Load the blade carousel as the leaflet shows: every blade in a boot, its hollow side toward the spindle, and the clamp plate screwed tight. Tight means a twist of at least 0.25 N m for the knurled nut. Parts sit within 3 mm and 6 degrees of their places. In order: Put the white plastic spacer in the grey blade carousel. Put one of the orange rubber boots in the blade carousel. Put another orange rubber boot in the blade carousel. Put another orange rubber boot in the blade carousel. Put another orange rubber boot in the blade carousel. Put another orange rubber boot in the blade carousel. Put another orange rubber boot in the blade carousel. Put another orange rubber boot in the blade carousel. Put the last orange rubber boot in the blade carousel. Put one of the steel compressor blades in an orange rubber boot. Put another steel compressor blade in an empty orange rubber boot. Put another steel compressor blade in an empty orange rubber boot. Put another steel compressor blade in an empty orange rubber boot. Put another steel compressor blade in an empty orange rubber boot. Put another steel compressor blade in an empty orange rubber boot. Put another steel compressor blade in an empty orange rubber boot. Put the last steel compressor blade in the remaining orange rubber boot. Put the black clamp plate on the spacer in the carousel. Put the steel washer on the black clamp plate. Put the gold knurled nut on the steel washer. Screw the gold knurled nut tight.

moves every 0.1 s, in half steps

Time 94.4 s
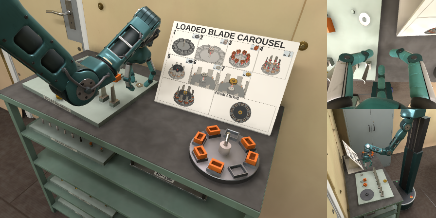C536 R477612437500600500555500417046t500469653i527516653m473516652e449576372

R410500596501492501500
R415504596500490500500
R424506595500490500500
R429504592501492501500
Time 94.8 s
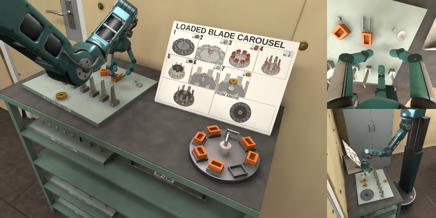C536 R459612457500600499561499421046t500469653i527516653m473516652e444570385

R429504587501494501500
R435504576503494500500
R443504567503494500500
R455506551
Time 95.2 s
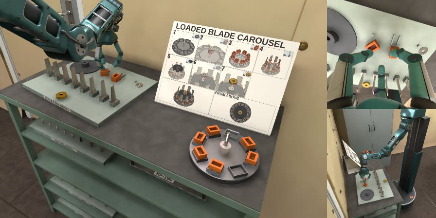C536 R444614474500600499564499424046t500469653i527516653m473516652e439561398

R467506535501496501500
R484504518
R498502506
hold
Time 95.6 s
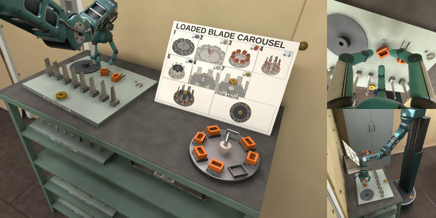C536 R440615479499600499566500425046t500469653i527516653m473516652e437556402

R501500499
R500500500
R503510500
R505520497501502499500
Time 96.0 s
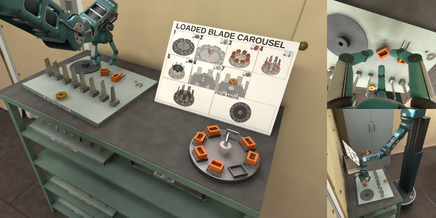C536 R440615479499600500566500425046t500469653i527516653m473516652e437557402

R505526497
R503530497
R501526499
R500520500
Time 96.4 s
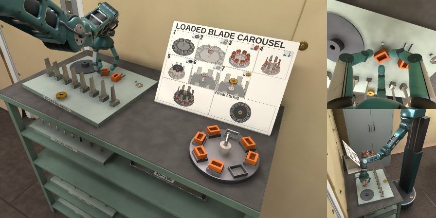C536 R440621478500600500565500424046t500469653i527516653m473516652e438557401

R500510500
hold
R500500500
hold
Rt500503500i497498500m502499500
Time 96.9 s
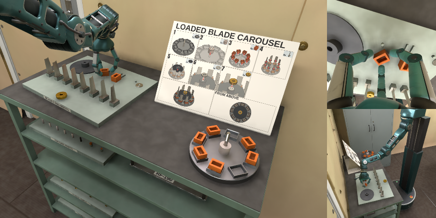C536 R441623479500600500565500424046t500469653i527516653m473516652e438557401

Rt500505500i495497500m504498500
Rt500505500
Rt500505500i495497500m504498500
Rt500505500i495497500m504498500
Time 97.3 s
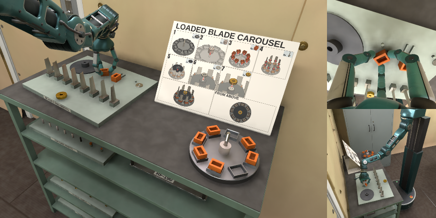C536 R441623479500600500565500424034t500475653i522513653m477513652e438557401

Rt500505500i495497500m504498500
Rt500505500i495497500m504498500
Rt500503500i499499500m502499500
Rt500504498i494496497m505497498
Rt500508496i488493494m511494495
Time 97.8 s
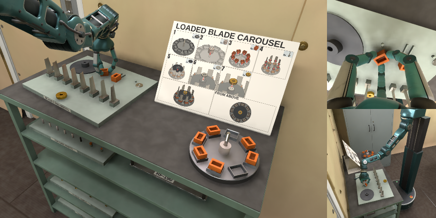C536 R441622479500600500565500424029t500478653i519511653m479512653e438557401

R500500500t500512494i484491491m516491492
R500494500
R501486499
R508474491500502500500
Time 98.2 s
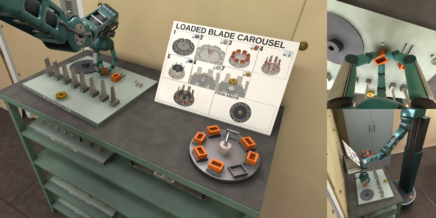C536 R440622479500600500565500424026t500479652i517510652m480511652e438557401

R516462482500504500500t500511495i485492492m515491492
R527454473500506500500m516491492
R536450468500508500500t500512495
R548454457500510500500
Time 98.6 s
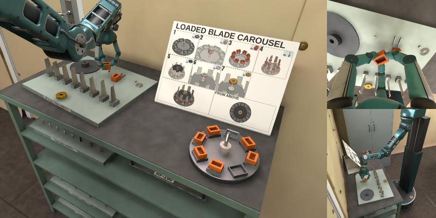C536 R445613474500600501563501422025t500479652i517510652m480511652e439562396

R559460445500510500500
R567470436497512500500
R571478432497514500500
R579486429499516501500
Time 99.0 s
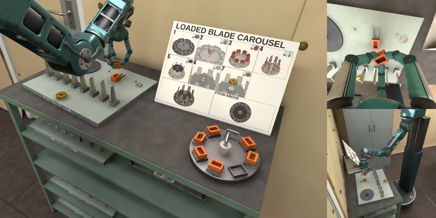C536 R458605462500600501556501417025t500479652i517510652m480511652e445568387

R586490427500516500500
R594492423499516499500
R600492420497518500500
R600494420497518500500
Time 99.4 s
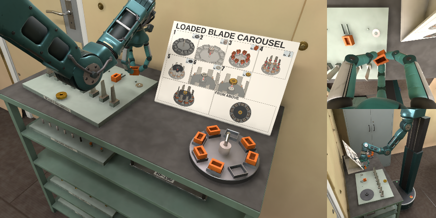C536 R480603444500600501543501410025t500479652i517510652m480511652e452571378

R599498422499518499500
R601502421500518500500
R603506420500518500500
R608512417499518499500
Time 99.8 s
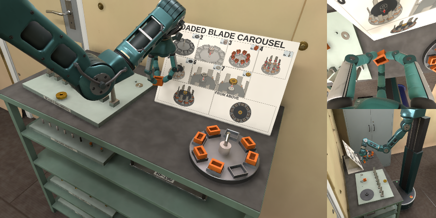C536 R502603427500600501531501405025t500479652i517510652m480511652e461571370

R610516415497518500500
R608516417497518500500
R606516423499516499500
R600516429500514497500
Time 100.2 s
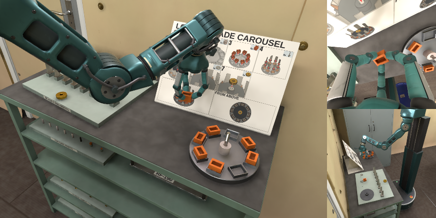C536 R525607409499600500518500402025t500479652i517510652m480511652e473567363

R595514435499514499500
R588512439499514499500
R583512442500512500500
R573512444501510499500
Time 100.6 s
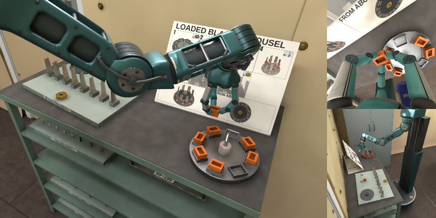C536 R543609397499600500509500400025t500479652i517510652m481511652e485558357

R564508452500508497500
R549506466499506499500
R537502479499506499500
R521502489i486492493m515490491
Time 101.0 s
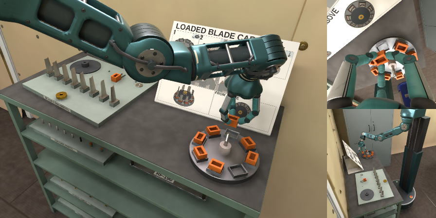C536 R555611388499600500504500400025t500479652i517510652m481511652e493548354

Rm515490491
Rm515490491
Rm515490492
Rt500508496i491495496m510493495
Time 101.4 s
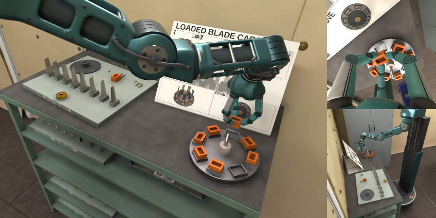C536 R557611387500600500502500400025t500479652i517510652m481511651e494547354

Rm510493495
R501504501m510493495
R500516500m510492495e500516500
R499530501m510492495e499536499
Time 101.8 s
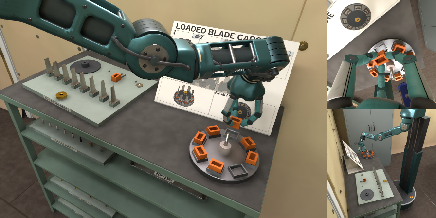C536 R557613387500600500503500400026t500479652i517510652m481511651e494548354

R500536500m510492495e499542499
R501528501m510492495e500530500
Rm510492495
Rm510492495
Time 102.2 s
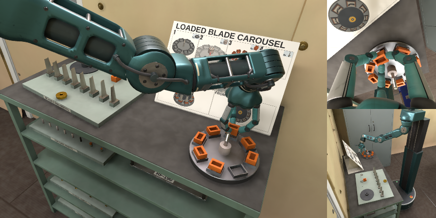C536 R557619387500600500502500400026t500479652i517510652m481511651e494555354

Rm510492495
Rm510492495
Rm510492495
R500502500m510492495
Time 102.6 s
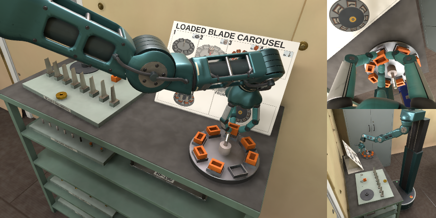C536 R557619387500600500502500400026t500479652i517510652m481511651e494554354

R501506499501500499500m510492495
R503508497m510492495
R501510499m510492495
R500510500m510492495
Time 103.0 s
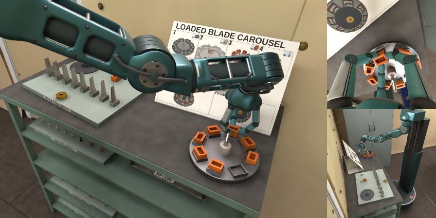C536 R558621387500600500502500400026t500479652i517510652m481511651e494554354

R500512500m510492495
R500512500m510492495
R500516500t500510496i490494496m511490494
R500518500t500512495i488493495m514489493
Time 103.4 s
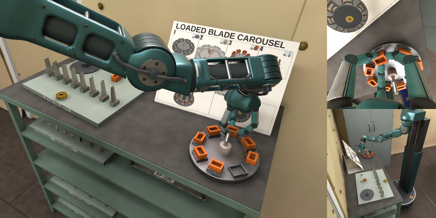C536 R557622387501600500502500400025t500479652i517510652m481511651e494553354

Rt500513495m515488492
Ri487492494m514489493
Rm514489493
Rm514489492
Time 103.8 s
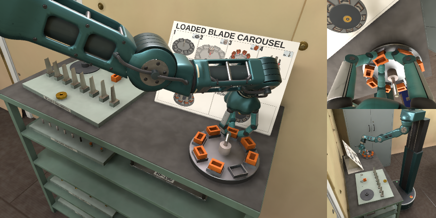C536 R557623387500600500503500400025t500479652i517510652m481511651e495553354

R500500500m514489492
Rm514489492
Rm514488492
Rm514488492
Rt500509496i491495495m510492495
R500502500t500503499i497498499m503497499
Rt500499500i501500500m499500500
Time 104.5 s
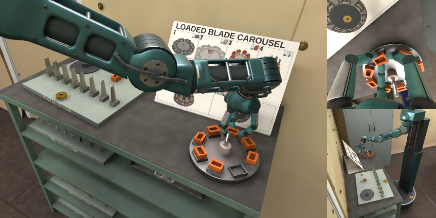C536 R557623387500600500502500400026t500479652i517510652m480511651e495553354

Rt500499500i501501500m499501500
Rt500498500i502501500m498501500
R501500499t500498500i502501500m498501500
R501494499t500493500i507504500m494503500
R503482500t500492500i508505500m493504500
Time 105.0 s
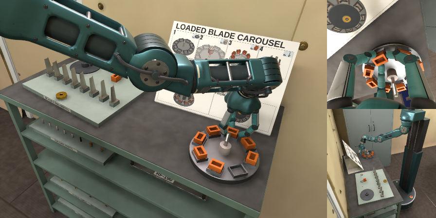C536 R558623387500600500502500400033t500475652i520512652m477513652e495553354

R499472501t500494500m495503501
R491466508500498500500m498501501
R477464514501496501500
R462466522500494500500
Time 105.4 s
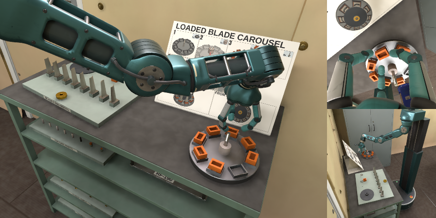C536 R556616388500600501504501400046t500469652i527515652m472516652e492557354

R449468527500494500500
R437474535500492500500
R429480544500492500500
R421482553500490500500
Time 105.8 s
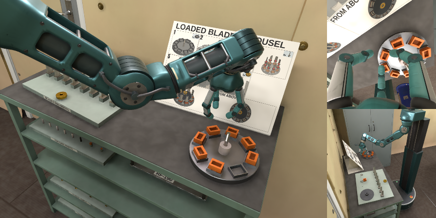C536 R543610396501600501509501400046t500469652i527515652m473516653e483567357

R417480560501488501500
R411482565501488501500
R402486568500488500500
R395492570500488500500
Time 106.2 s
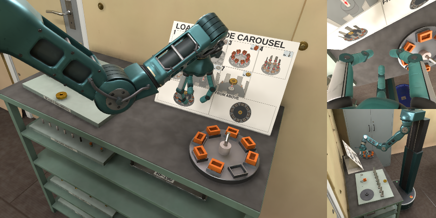C536 R523606409502600502518501402046t500469652i527516652m473516653e472575363

R393496573500486500500
R394498575501486501500
R397500574501486501500
R400506577500486500500
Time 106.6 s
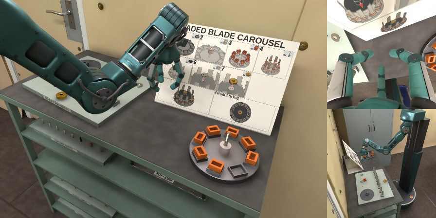C536 R500606425502600502528501404046t500469652i527516652m473516653e460580369

R402510581500486500500
R403510583501486501500
R409510579501486501500
R411512576499486501500
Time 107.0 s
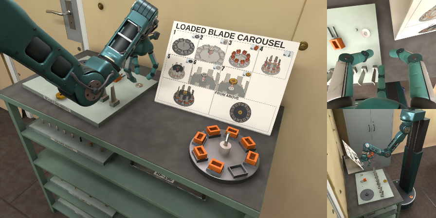C536 R479608443502600502538501408046t500469652i527516652m473516653e451580377

R415516572499488501500
R423516568500488503500
R436516563501488501500
R447514554500490500500
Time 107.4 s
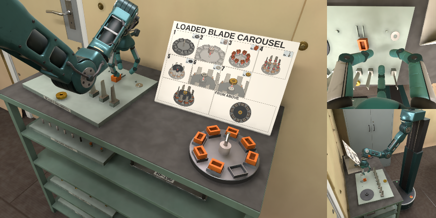C536 R464611456501600501546500411046t500469652i527516652m473516653e445577385

R455514545499492501500
R465512536500494503500
R478510528501496501500
R488504516
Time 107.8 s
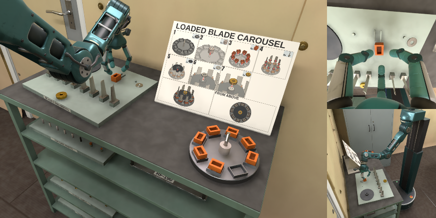C536 R455614465500600500550500414046t500469652i527516652m473516653e442573391

hold
R500500500
hold
R500504500
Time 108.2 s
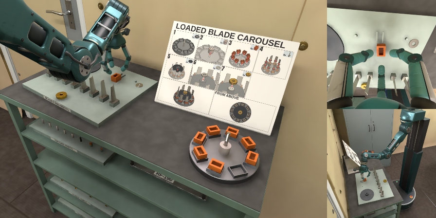C536 R454614467500600500551500414046t500469652i527516652m473516653e442573391

R501512501
R501520501
R500528503
R500532503
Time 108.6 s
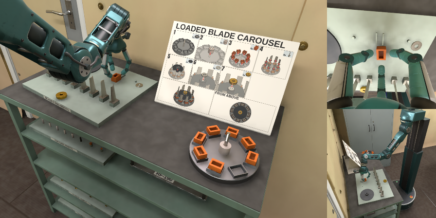C536 R454619467500600500551500414046t500469652i527516652m473516653e442574391

R500526503
R500518503
R500510503
hold
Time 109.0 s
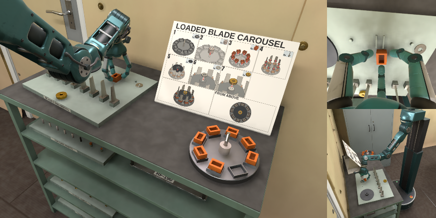C536 R455622468500600500551500414046t500469652i527516652m473516653e442574391

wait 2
Rt500504500i496498500m504497500
hold
Rt500504500i496498500m504497500
Rt500504500i496498500m505497500
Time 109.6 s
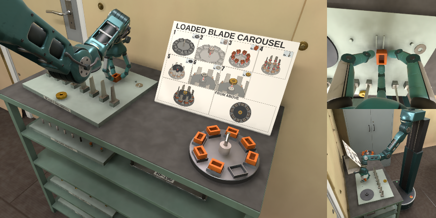C536 R455623468500600500551500414037t500473652i523513652m477513653e442574391

Rt500504500i496498500
Rt500504500i496498500m505497500
Rt500504500i496498500m505497500
Rt500504500i498499500m501500500
R499496499t500503499i495497498m505497498
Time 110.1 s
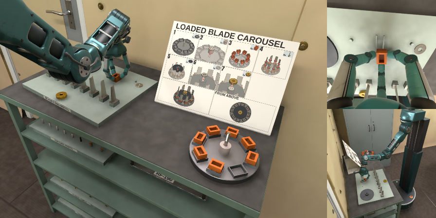C536 R455622468500600500551500414029t500477653i520512653m480511653e442574391

R499490499t500507496i489494494m511494494
R508484491500502500500t500512494i483490491m517490490
R519480479500504500500
R530478463500506500500m516491492
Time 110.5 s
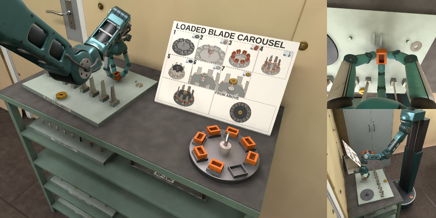C536 R456619465500600500550500413026t500478652i519511652m482510651e442575389

R539478449500508500500
R546478436500510500500m515492493
R551478425499512501500
R559480416497514500500
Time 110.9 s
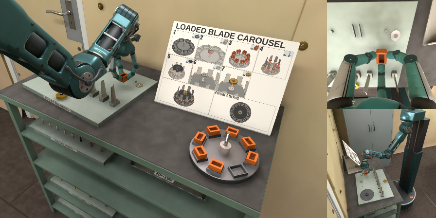C536 R464615454500600501544501410026t500478652i519511652m482510652e445580381

R568480411499514499500
R573480405499516499500
R576478399499516501500
R574478398499516501500
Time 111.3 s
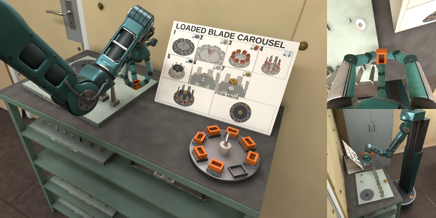C536 R481610432500600501532501405026t500478652i519511652m482510652e450584370

R576476396499518499500
R576480393499520499500
R578482393497520500500
R579486396497520500500
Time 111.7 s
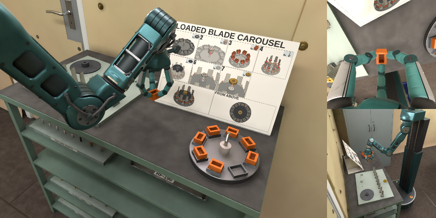C536 R497606409500600501519501402026t500478652i519511652m482510652e456585360

R580488400500518500500
R582488401500518500500
R586488403497520500500
R585492407497518500500
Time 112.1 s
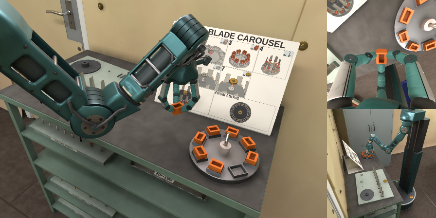C536 R515603388500600501505501400026t500478652i519511652m482510652e465583352

R584498408499518499500
R581506411499516499500
R580512413499516499500
R573514420499514499500
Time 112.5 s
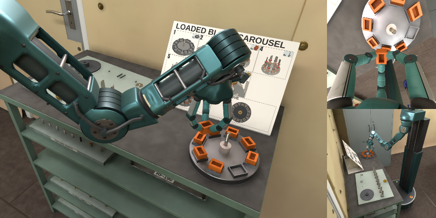C536 R533604368500600501492501400026t500478652i519511652m483510652e474578343

R568514432499514499500
R562520442499512499500t500512495i485490492m514492493
R555528453499512499500i485490492
R546536469499510499500i486490492
